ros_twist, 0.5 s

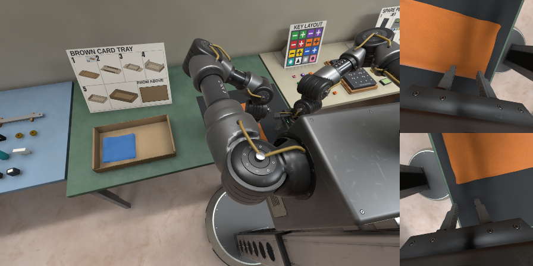R 338 -97 842, 2 8 -100, 100 7 2, 38. L 364 66 829, 2 -7 -100, -100 -6 -2, 48. Base. Camera -16 389 1606, 47 -12 -88, -18 -98 4

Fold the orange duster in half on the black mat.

right_twist: {linear: {x: -0.013, y: 0.090, z: -0.040}, angular: {x: -0.01, y: 0.01, z: 0.00}}
right_gripper: {position: 0.038}
left_twist: {linear: {x: -0.077, y: 0.025, z: -0.022}, angular: {x: -0.05, y: -0.01, z: 0.02}}
left_gripper: {position: 0.040}
cmd_vel: {linear: {x: 0.000, y: 0.000}, angular: {z: 0.000}}
